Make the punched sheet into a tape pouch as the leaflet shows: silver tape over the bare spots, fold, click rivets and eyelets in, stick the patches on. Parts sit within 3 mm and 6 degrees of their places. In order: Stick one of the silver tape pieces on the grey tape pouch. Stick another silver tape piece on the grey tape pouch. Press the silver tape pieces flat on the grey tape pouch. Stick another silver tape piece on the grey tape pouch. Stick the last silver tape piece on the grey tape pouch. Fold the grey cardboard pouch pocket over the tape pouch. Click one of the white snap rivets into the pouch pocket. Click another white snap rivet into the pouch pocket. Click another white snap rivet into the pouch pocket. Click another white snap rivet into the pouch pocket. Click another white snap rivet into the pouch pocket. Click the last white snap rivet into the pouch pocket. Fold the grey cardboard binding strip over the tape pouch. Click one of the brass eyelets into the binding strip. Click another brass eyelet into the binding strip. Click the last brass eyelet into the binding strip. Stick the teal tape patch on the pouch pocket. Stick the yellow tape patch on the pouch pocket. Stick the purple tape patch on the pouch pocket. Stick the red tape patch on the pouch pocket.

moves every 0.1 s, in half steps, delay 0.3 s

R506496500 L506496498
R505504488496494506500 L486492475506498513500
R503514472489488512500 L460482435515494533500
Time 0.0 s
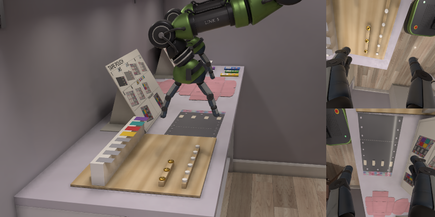C517 R526589648500600500401500510126t500425646i512574647m488574647e589503640 L513589531500600500599500490126t500575645i512426647m488426647e578503526

R507522456483480518500 L451472394521492552500
R512520446482476523500 L464460371520492561500
R516518440481472525500 L487456361516492562500
R523514436480470528500 L518452353512492563500
R531510435476466531500 L549450345508494565500
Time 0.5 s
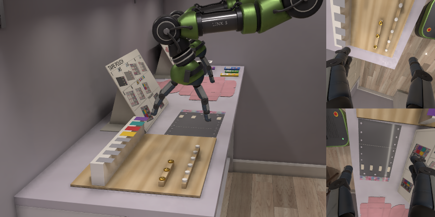C517 R525592644493600493400494503126t500425646i512574647m488574647e593508639 L506586519480598508598520494126t500575645i512426647m488426647e584511520

R542502430475462533500 L593452346502494565500
R557492423476458535500 L633458352495494563500
R571478420476454537500 L670474369491492556500
R584468422476454537500 L691490394488490548500
R590458429478454537500 L700510429490488539500
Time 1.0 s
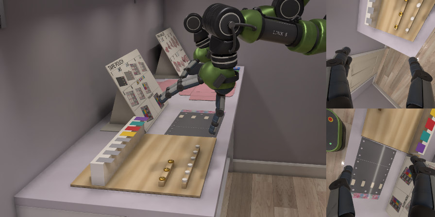C517 R531594628476593473406471481126t500425646i512574647m488574647e611525635 L513576486437577513578563501126t500575645i512426647m488426647e612531508

R594452434481456533500 L695528460490488528500
R593448443485458532500 L678544486492486520500
R589446450486462528500 L660554507494486513500
R569458465490472520500 L618548514496488508500
R538476481 L567530512
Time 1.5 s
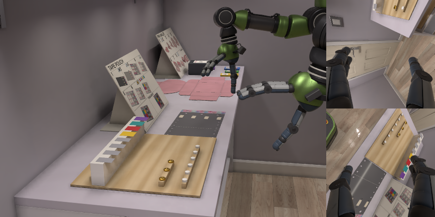C517 R549586611466579449429443459126t500425646i512574647m488574647e639538631 L553575467416554503554584500126t500575645i512426647m488426647e652541520

R515492493497494505500
R501498497
hold
hold
B503498497
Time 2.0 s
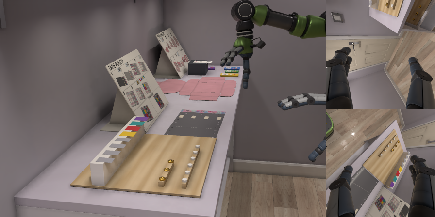C517 R560579605466572440443433452126t500425646i512574647m488574647e654541631 L572582469414550496550587502126t500575645i512426647m488426647e666539537

B511492490
B522484479
L496498508500500500500 B532476469
B541469461
B547464455
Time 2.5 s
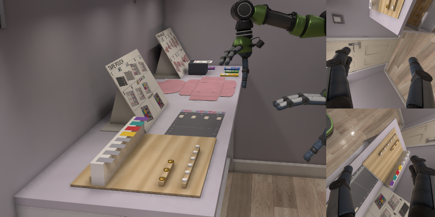C517 R559578609464572441443433453126t500425646i512574647m488574647e653541632 L569583472413550498550587501126t500575645i512426647m488426647e664539538

B551461451
B551460450
B550461451
B546465455
B539470461
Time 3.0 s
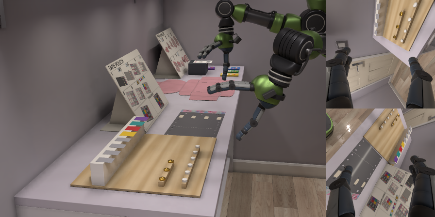C517 R544579649456572447436433463126t500425646i512574647m488574647e643541654 L533583512414550511550586493126t500575645i512426647m488426647e641539560

B531477469
B521484479
B511493490
hold
hold
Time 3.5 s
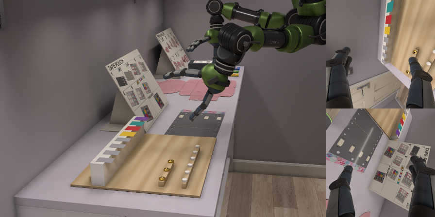C517 R537579686449572453431433472126t500425646i512574647m488574647e636541679 L507582552417550523548586486126t500575645i512426647m488426647e619539586

hold
hold
hold
hold
hold
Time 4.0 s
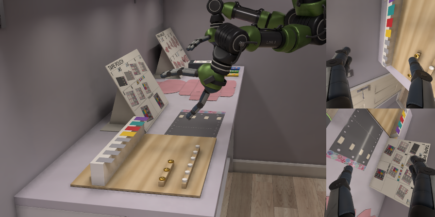C517 R538579686448572454431433472126t500425646i512574647m488574647e635541681 L506582553417550524548587486126t500575645i512426647m488426647e617539589

hold
hold
hold
hold
hold
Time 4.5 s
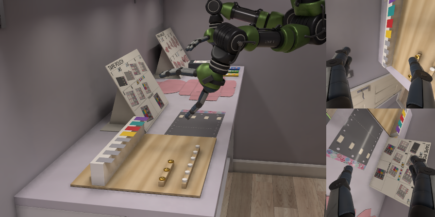C517 R537579688448572454431433473126t500425646i512574647m488574647e635541682 L506582554417550524548586486126t500575645i512426647m488426647e617539589

R501508502e500508500 L501506502e500508500
R503522500e500524500 L503522500e500524500
R504540499e500540500 L503540500e500540500
R503554498e500550500 L503554498e500550500
R502558499e500552500 L502558499e500552500
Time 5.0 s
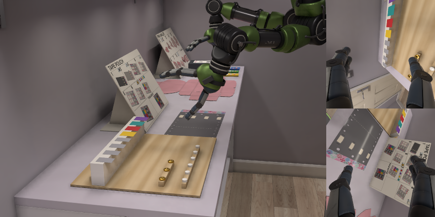C517 R537580688448572454431433473126t500425646i512574647m488574647e635541682 L506583554417550524548586486126t500575645i512426647m488426647e617539589

R502554499e500552500 L502554499e500552500
R501538502e498548501 L502538499e500548500
hold
L503504500
hold
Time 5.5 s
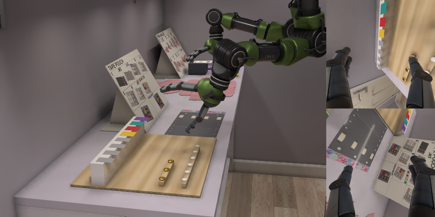C517 R537591687448572454431433473126t500425646i512574647m488574647e635551681 L506595554417550524548586486126t500575645i512426647m488426647e617549589

hold
hold
R502500499
E512502
E538507
E572514
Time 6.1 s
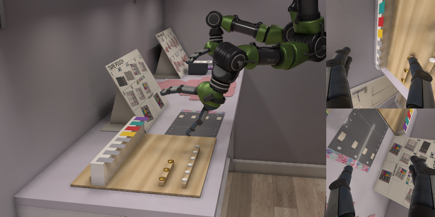C517 R537593688448572454431433473126t500425646i512574647m488574647e635554682 L506596554417550524548586486126t500575645i512426647m488426647e617553589

E601519
E616522
E612521
E589517
hold
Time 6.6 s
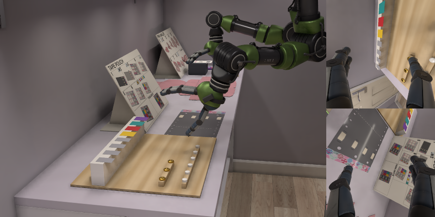C517 R537593688448572454431433473126t500425646i512574647m488574647e635554682 L506596554417550524548586486126t500575645i512426647m488426647e617553589

hold
hold
hold
hold
hold
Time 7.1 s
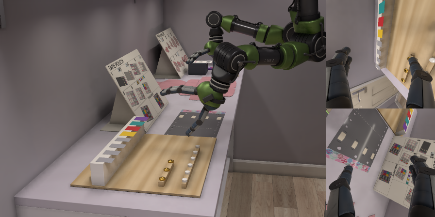C517 R537593687448572454431433473126t500425646i512574647m488574647e635554682 L506596554417550524548586486126t500575645i512426647m488426647e617553589

hold
R496512486
R491526472
R482544451500498500500
R476554439500496500500
R470562429
R470566425500496500500
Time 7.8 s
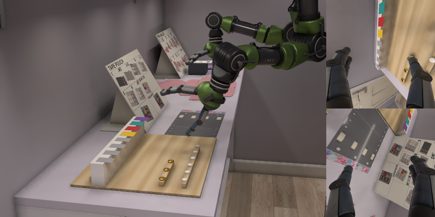C517 R536595686448572454431433473126t500425646i512574647m488574647e635555681 L506596554417550524548586486126t500575645i512426647m488426647e617553589

R470568425500496502500
R470568425500496502500
R472560433498496502500
R478552443498496500500
R483540455
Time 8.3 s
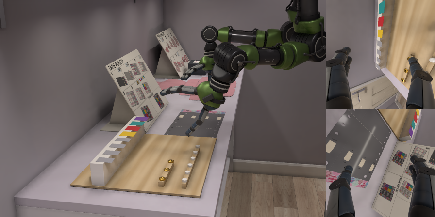C517 R530608671450572453432433471126t500425646i512574647m488574647e631554680 L506596554417550524548586486126t500575645i512426647m488426647e617553589

R489532466
R495528480
R498526492
R500522498
R502516500
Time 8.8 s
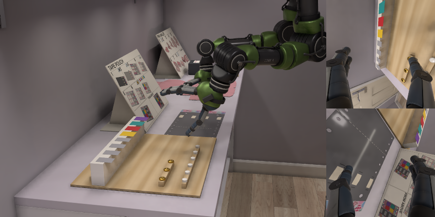C517 R525620659451572451432433470126t500425646i512574647m488574647e625553679 L506596554417550524548586486126t500575645i512426647m488426647e617553589

hold
R504502502
R506502512
R509502524
R511502534t500498499
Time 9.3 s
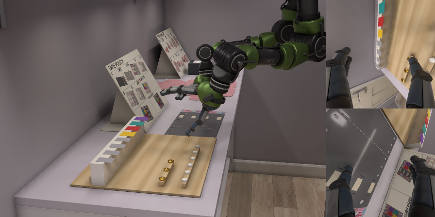C517 R524624657451572451432433469126t500426646i512574647m488574647e624553678 L506596554417550524548586486126t500575645i512426647m488426647e617553589

R513502538
R513500538t500497499
R513500534t500496499
R511500524t500496498
R506500512t500496498
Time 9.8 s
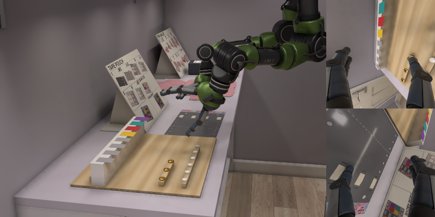C517 R525624662451572451432433470126t500427646i512574647m488574647e625553679 L506596554417550524548586486126t500575645i512426647m488426647e617553589

R500494502t500496498
R494486498t500496498
R492474496
R492466502t500501500
R483470523t500502501
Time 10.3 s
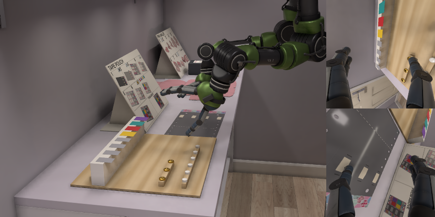C517 R527624666451572451432433470126t500425646i512574647m488574647e626553680 L506596554417550524548586486126t500575645i512426647m488426647e617553589

R468476551
R452488577
R445496590
R447504586
R458508573
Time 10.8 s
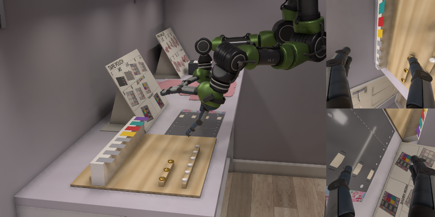C517 R523618670451572451432433470126t500424645i512574647m488574647e623552681 L506596554417550524548586486126t500575645i512426647m488426647e617553589

R475506543
hold
R500500504
hold
hold
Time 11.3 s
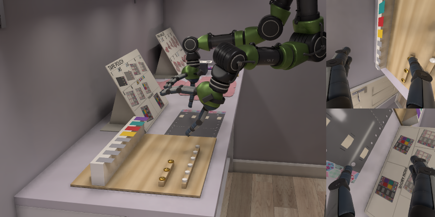C517 R512619686451572450433433470126t500425645i512574647m488574647e610548687 L506596554417550524548586486126t500575645i512426647m488426647e617553589

hold
R499504484 L488514502500500502500t500496500i500504500m500504500
R495508468 L472532501502500504500t500488500i500512500m500512500
R495514468 L446560504504498512500t500488500i500512500m500512500
R497516480 L428580506505496520500t500489500i500511500m500511500
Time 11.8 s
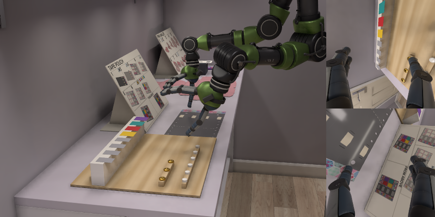C517 R512619687451572451432433470126t500425645i512574647m488574647e609547688 L506596554417550524548586486126t500575645i512426647m488426647e617553589

R500520494 L408592509507494528500t500489500i500511500m500511500
R502520500 L400592511507494530500t500489500i500511500m500511500
L406574513507494528500t500489500i500511500m500511500
L420552513505494522500t500489500i500511500m500511500
R502502500 L438528514504496514500t500489500i500511500m500511500
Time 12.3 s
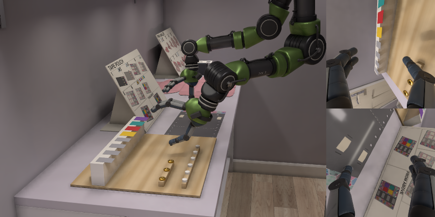C517 R511622682451572451432433470126t500425645i512574647m488574647e608547686 L493609555412541524539591489099t500559646i512443647m488443647e611554584

R502502500 L454514513t500489500i500511500m500511500
L472504507t500489500i500512500m500512500
R502502500500500502500 Lt500488500i500512500m500512500
Lt500488500i500512500m500512500
Lt500487500i500513500m500513500
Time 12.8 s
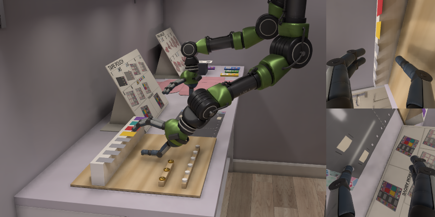C517 R511624682451572451432433469126t500425646i512574647m488574647e607547687 L476620558406526522525597494065t500542646i512460647m488460647e598555577

Lt500496499i500503499m500503499
Lt500487496i500511497m500511497
Lt500497499i500502499m500502499
Lt500488497i500510498m500510498
Rt500498500 Lt500501501i500500501m500500501
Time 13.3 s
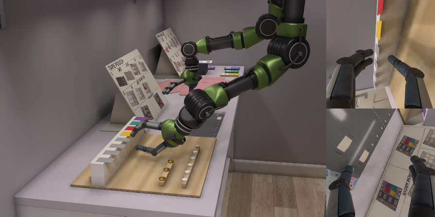C517 R511624682451572451432433469126t500425646i512574647m488574647e607547686 L474620558406526522525597494031t500525646i512476647m488476647e596555576

Lt500496499i500503500m500503500
Lt500505502i500498501m500498501
Rt500498499 L502498502
L504498502i500498501m500498501
Rt500498498
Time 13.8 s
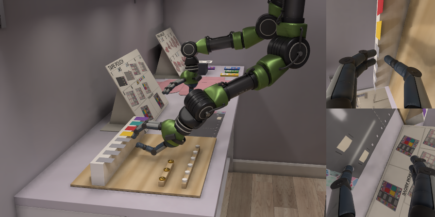C517 R511624682451572451432434469126t500425646i512574647m488574647e607547686 L474620558406526522525597494017t500517644i512482646m488482646e596555576

hold
hold
R498494498 L476500505t500496500i500504500m500504500
R494486496 L452502508i500505500m500505500
R492474494 L446500510t500495500i500505500m500505500
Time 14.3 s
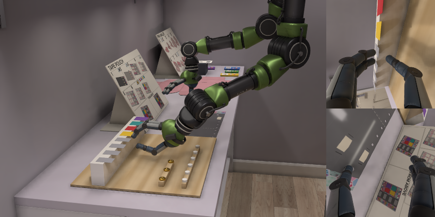C517 R511624682451572451432434469126t500425645i512574647m488574647e607547686 L474620558406526522525597494022t500520645i512481646m488481646e596555576

R494468496t500500501 L462500509t500495500i500505500m500505500
R502476498t500501501 L482498503t500496500i500505500m500505500
R510488502 Lt500495500i500505500m500505500
Lt500495500i500505500m500505500
Lt500495500i500505500m500505500
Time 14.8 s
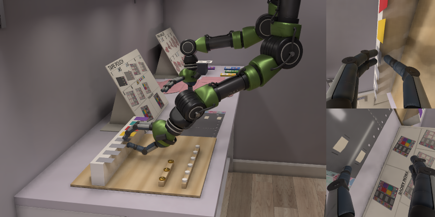C517 R509621681451572451432433469126t500423645i512574647m488574647e607547686 L466621560406526522525597494012t500515645i512486647m488486647e590555574

Lt500495500i500505500m500505500
Lt500499499i500501499m500501499
Lt500499499i500502499m500502499
hold
Li500502499m500502499
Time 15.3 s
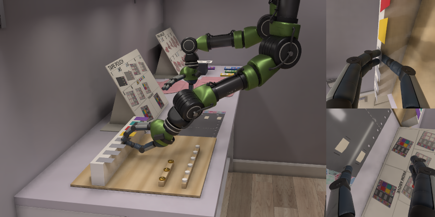C517 R511619682451572451433433469126t500425646i512574647m488574647e608547686 L466621560406526522525597494000t500508645i512492647m488492647e589554574

hold
hold
hold
hold
R504498502
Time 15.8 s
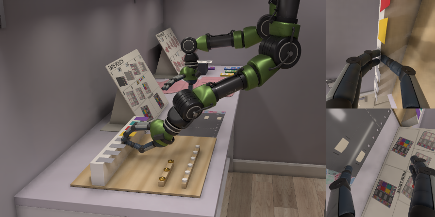C517 R510620682451572451433433469126t500425646i512574647m488574647e608547686 L465621560406526522525597494000t500508645i512492647m488492647e589554574

hold
hold
R504498500
hold
hold
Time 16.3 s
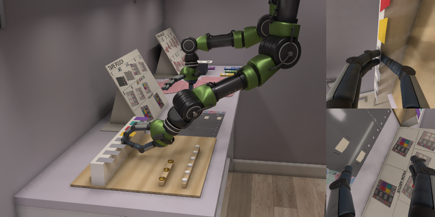C517 R511619682451572451433433469126t500425646i512574647m488574647e609547686 L465621560406526522525597494000t500508645i512492647m488492647e589554574

L504490500
L504480500i500501500m500501500
L506470500t500501500i500499500m500499500
L514464498
L544464493500508498500
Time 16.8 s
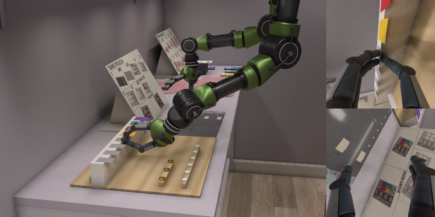C517 R511619682451572451432433469126t500425646i512574647m488574647e609548686 L466620560406526522525597494000t500508645i512492647m488492647e589554574

L578466494498520494500
L603468529496536490500
L612474576492550486500
L594484627491560484500
L571494654489564482500
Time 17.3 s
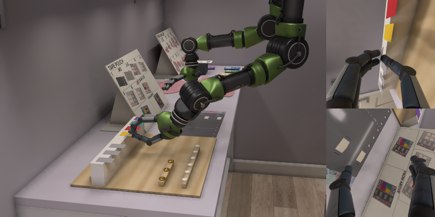C517 R511619682451572451433433469126t500425646i512574647m488574647e609548686 L474613559408528528527596492001t500509645i512491647m488491647e595555576

L553502672489566484500
L547506676487566484500
L545506677484568486500
L543506677482568487500
L542504679482566489500
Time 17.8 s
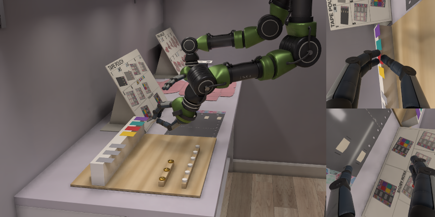C517 R511619682451572451433433469126t500425646i512574647m488574647e609547686 L492612589433542561531591471001t500509645i512491647m488491647e606555580

L544506679482566491500
L544506681480566493500
L542506681480566495500
L542512681478566495500
L542518677478566497500
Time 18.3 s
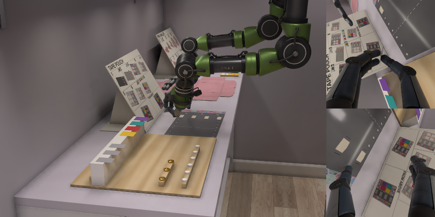C517 R511619682451572451433433469126t500425646i512574647m488574647e609548686 L502614628472556578519583447001t500509645i512491647m488491647e600555578

L541534659480560499500
L536546635484552501500
L527550599490536502500
L518548567494522502500
L511542534
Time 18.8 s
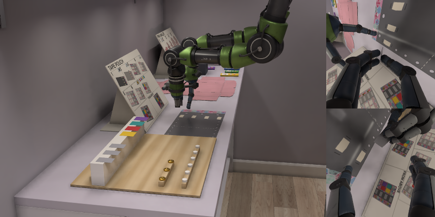C517 R511619682451572451432433469126t500425646i512574647m488574647e609548686 L511619665510569572491572432001t500509645i512491647m488491647e581553589

L505538516
L502534498498500502500
L498532486496500502500t500500499
L499528482494500502500
L497522484
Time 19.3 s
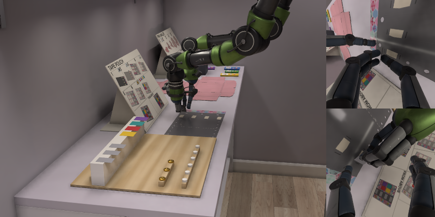C517 R511619682451572451433433469126t500425646i512574647m488574647e609548686 L514629676518572567481570431001t500509645i512491647m488491647e572548600

L498512492496500502500
L500504496t500500501
L502500498
hold
hold
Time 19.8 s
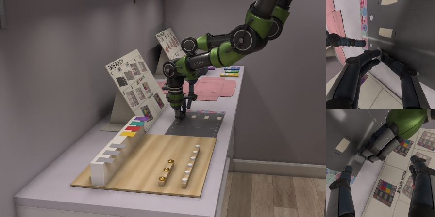C517 R511619682451572451433433469126t500425646i512574647m488574647e609548686 L514635674518574565480567428001t500509644i512491647m488491647e570547601

hold
hold
R502510500
R502522500
R502528500
R502524500 L502496500
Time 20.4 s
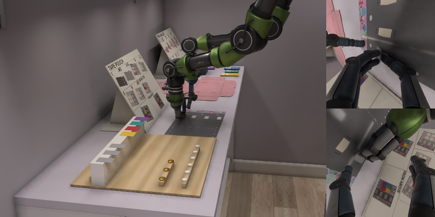C517 R511619682451572451433433469126t500425646i512574647m488574647e609548686 L514635673518574564480567428001t500509645i512491647m488491647e570547601

L504490504502500500500
L506482510504500500500
L505476516506500498500
R500502498 L505472518506500498500
L505468520
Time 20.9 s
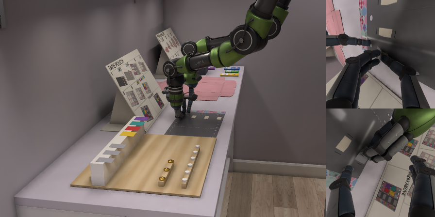C517 R511624682451572451432433469126t500425646i512574647m488574647e608547686 L514634674518574565480567428001t500509645i512491647m488491647e570547601

L505468520
R498496496 L505478518
R494488494 L503490518500498500500
R492474492t500499499 L504502512
R494466494 L502510504
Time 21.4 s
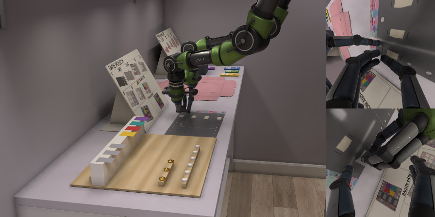C517 R511624682451572451432433469126t500426646i512574647m488574647e607547686 L515628678518572567481569430001t500509645i512491647m488491647e572548601

R504474498 L500514492t500500499
R510488502 L497516482
Rt500500501 L495518476
R506500502 L497524474496500502500
L497524480494500502500
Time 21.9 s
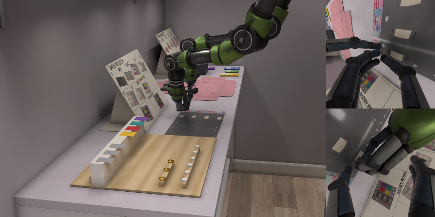C517 R509620681451572451433433469126t500425645i512574647m488574647e608547686 L515629680518572567482569430001t500509645i512491647m488491647e571547602

Rt500501500 L497522484494500502500t500500501
hold
hold
L502500498
hold
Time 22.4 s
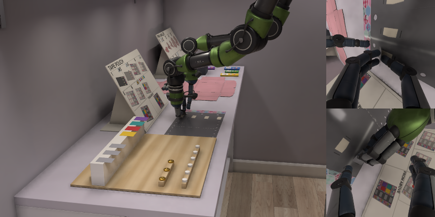C517 R511620682451572451433433470126t500425646i512574647m488574647e609547686 L514634675517574565481567429001t500509644i512491647m488491647e570547601

hold
hold
hold
R485500484
R471504467
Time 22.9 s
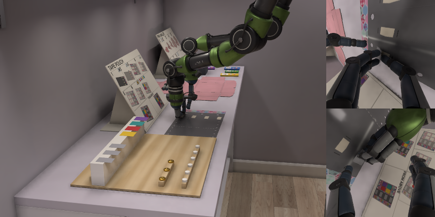C517 R511620682451572451433433469126t500425646i512574647m488574647e609547686 L514635675517574565481567428001t500509645i512491647m488491647e570547602

R463508459
R467512463
R479518477
R490520490
R500522496 Li500498501
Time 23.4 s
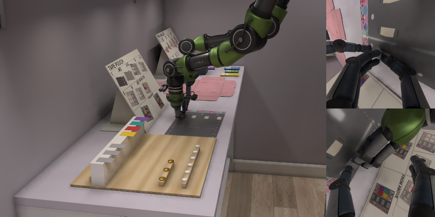C517 R507621678451572451433433470126t500425646i512574647m488574647e605546685 L514635675517574565481567428001t500509645i512491647m488491647e570547602

R502518498 Li500498501
R504516500 L502498498
L500500496
R502512498t500497499 L498500496
L498500496
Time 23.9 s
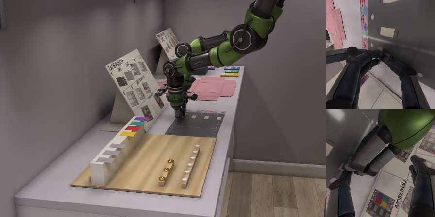C517 R504624675451572451432433469126t500426646i512574647m488574647e600543685 L514635675517574565481567428001t500509645i512492646m488491647e570547602

Rt500495498 L498500496
R502508498t500494498 L500500496t500501500
R504506498
Rt500493497
R504506498
